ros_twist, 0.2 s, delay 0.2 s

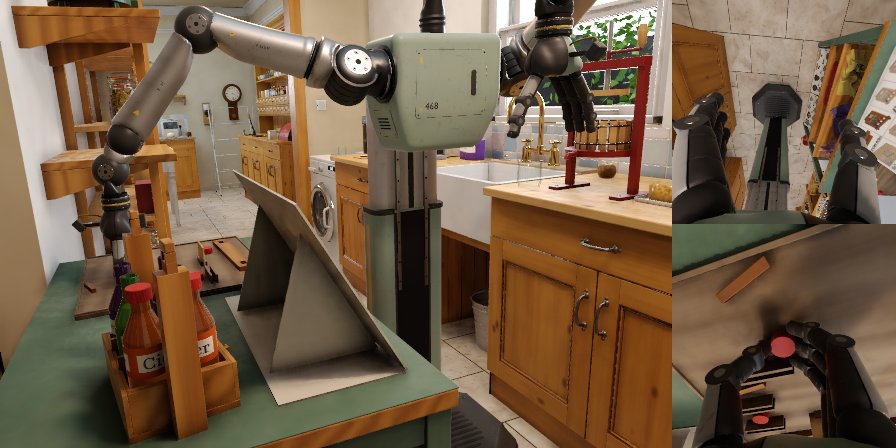R -17 -778 882, 1 0 -100, -99 15 -1, 25, tips 0 -24 146, 23 12 147, 0 19 149, -23 13 148. L 483 -42 1176, 0 0 -100, 0 -100 0, 126, tips 0 76 145, 23 -74 147, 0 -74 147, -23 -74 147. Base. Camera 1169 -717 1227, -91 35 -23, 37 93 -5

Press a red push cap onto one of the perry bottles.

right_twist: {linear: {x: 0.000, y: 0.000, z: 0.000}, angular: {x: 0.00, y: 0.00, z: 0.00}}
right_gripper: {position: 0.009}
right_thumb: {thumb_x: 0.000, thumb_y: 0.000, thumb_z: 0.000}
right_index: {index_x: 0.000, index_y: 0.000, index_z: 0.000}
right_middle: {middle_x: 0.000, middle_y: 0.000, middle_z: 0.000}
right_ring: {ring_x: 0.000, ring_y: 0.000, ring_z: 0.000}
left_twist: {linear: {x: 0.000, y: 0.000, z: 0.000}, angular: {x: 0.00, y: 0.00, z: 0.00}}
left_gripper: {position: 0.126}
left_thumb: {thumb_x: 0.000, thumb_y: 0.000, thumb_z: 0.000}
left_index: {index_x: 0.000, index_y: 0.000, index_z: 0.000}
left_middle: {middle_x: 0.000, middle_y: 0.000, middle_z: 0.000}
left_ring: {ring_x: 0.000, ring_y: 0.000, ring_z: 0.000}
cmd_vel: {linear: {x: 0.000, y: 0.000}, angular: {z: 0.00}}
